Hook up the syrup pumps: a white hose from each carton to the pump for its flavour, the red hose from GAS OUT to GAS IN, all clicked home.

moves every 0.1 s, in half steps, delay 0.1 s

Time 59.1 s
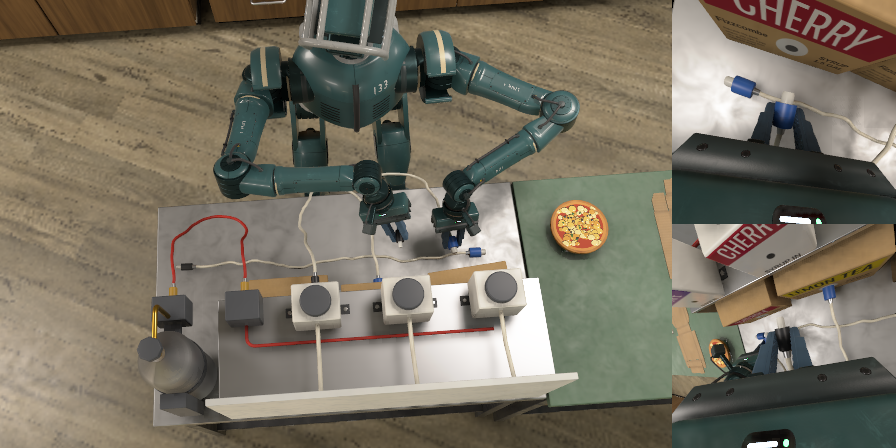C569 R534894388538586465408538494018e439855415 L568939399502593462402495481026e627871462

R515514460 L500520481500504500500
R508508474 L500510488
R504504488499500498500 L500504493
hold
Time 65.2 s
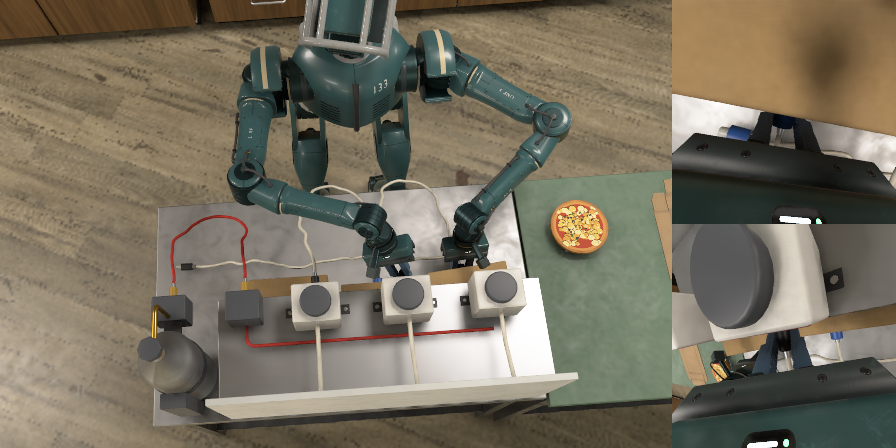C569 R534897367539585465408539493018e443860413 L573941384501594466401495484026e623871455

L504502483
hold
hold
R500500500 L504502491
R501500502 L502502496
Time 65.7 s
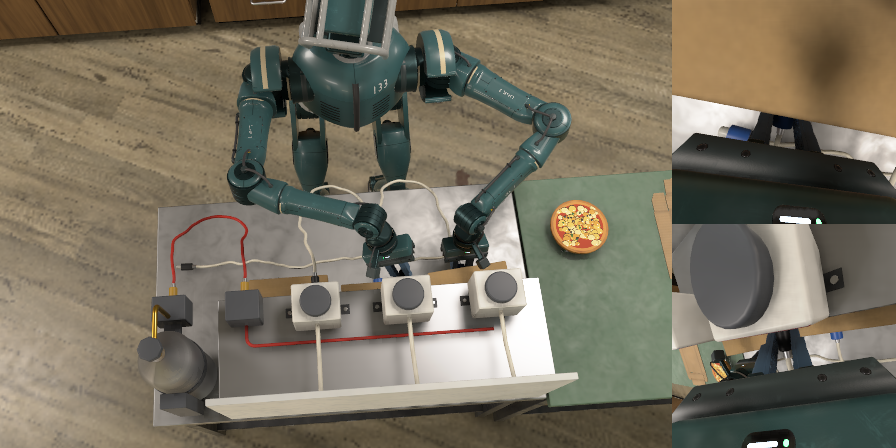C569 R534897367539585465408539493018e443860413 L573941384501594466401495484026e623871455

L503502498
hold
hold
L500500500500500500500
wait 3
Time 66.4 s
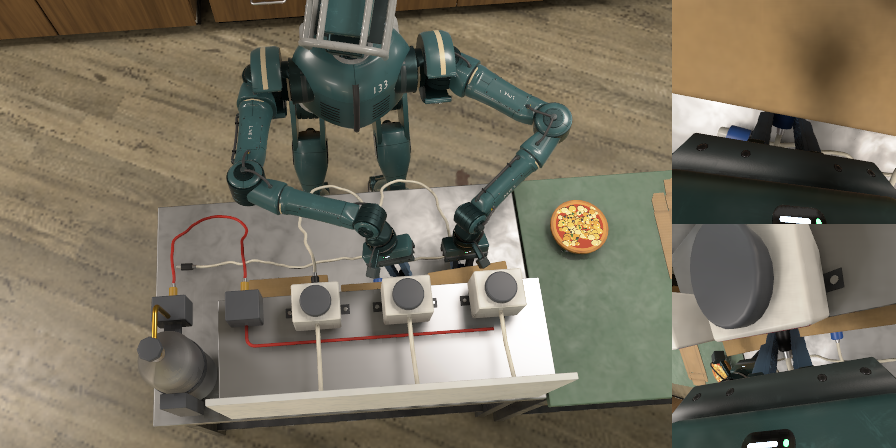C569 R534897367539585465408539493018e443860413 L573941384501594465401495484026e623871456

R501500502500500500519 L500500500500500500518
hold
hold
hold
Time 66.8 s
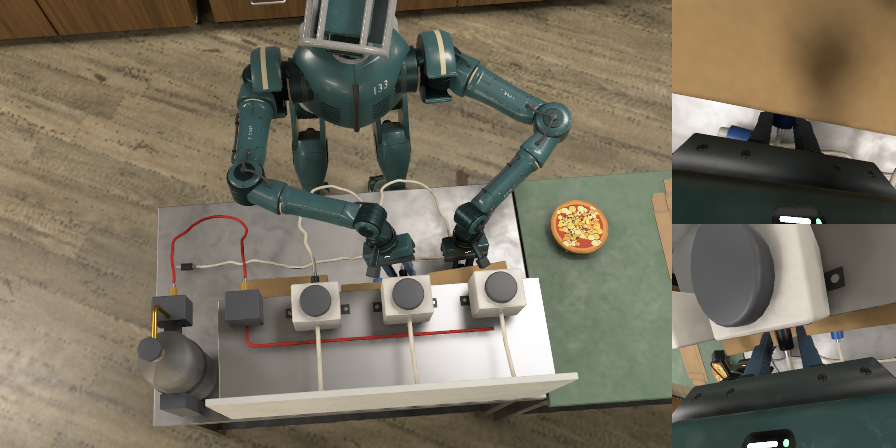C569 R534897367539585465408539493037e443860413 L573941384500594465401495484026e623871456

hold
hold
hold
hold
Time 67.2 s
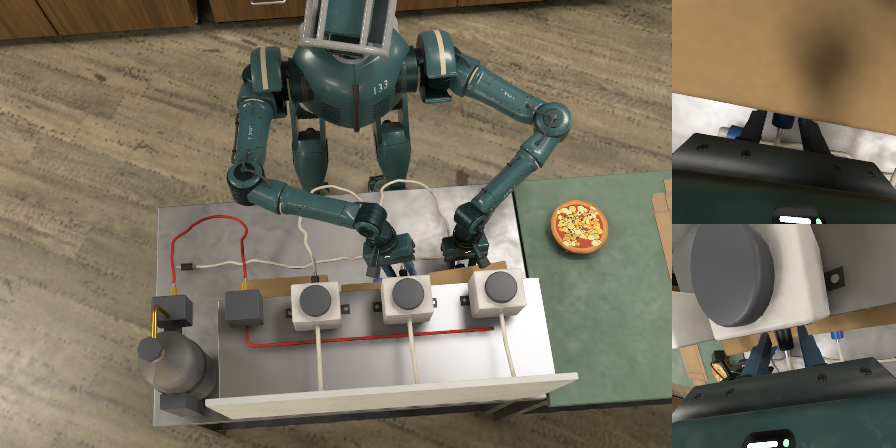C569 R534897367539585465408539493037e443860413 L573942384501594465401495484044e623871456

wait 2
R498498501
R496496505 L502498503
R494490509 L501494506
R492484517 L501486509
R485478526501504502500 L497482511
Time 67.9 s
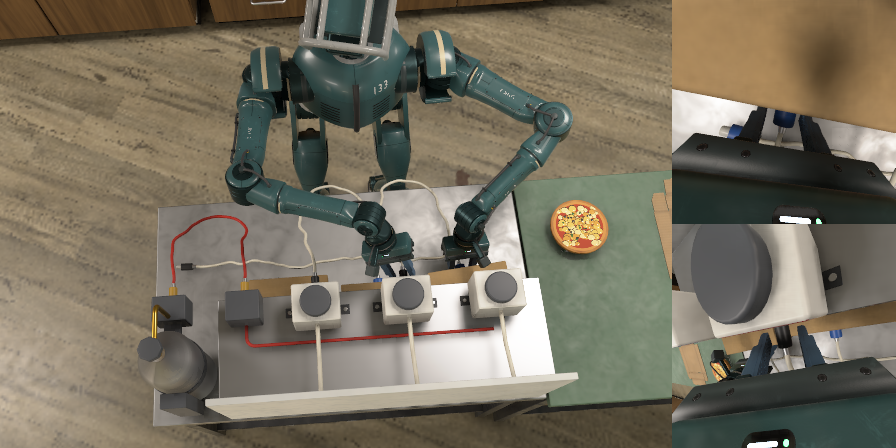C569 R533895368539585465408539493037e441859413 L574941384501594465401495484044e624871457

R475476539501508502500 L498478515500498500500
R462476552504514502500 L502476518500494500500
R451478565505518504500 L503474520500492500500
R445482574506524506500 L503476520500488500500
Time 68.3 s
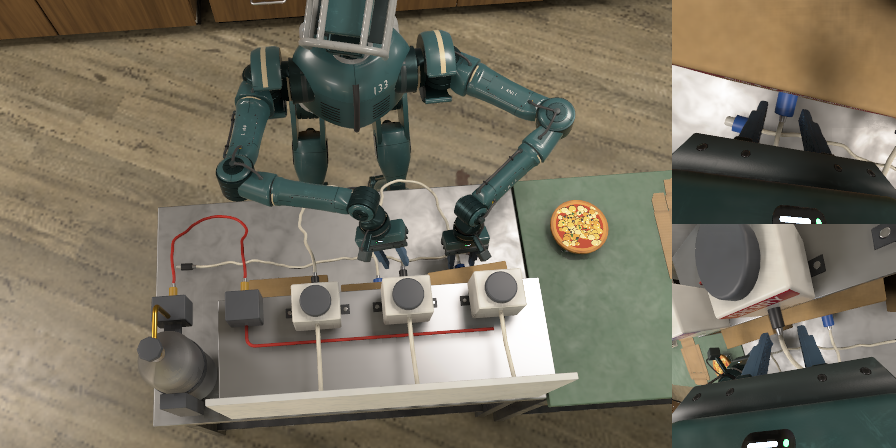C569 R527890377535586464407538501037e434854416 L574936388501594465402494481044e625869459

R439492584506528506500 L503480517502484499500
R434498590507532507500 L506484513502480499500
R429502591507534507500 L507488512502478499500
R425502588508534509500 L509490511499476498500
